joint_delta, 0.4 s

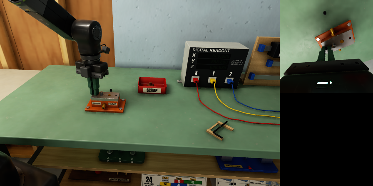R joints 1 26 102 0 53 2, 455 -74 66, -1 0 -100, -5 -100 0, 8. Torso joints 439. Camera -69 -455 415, 82 30 -49, 35 -94 2

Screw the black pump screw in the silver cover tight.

R500502498500501557492
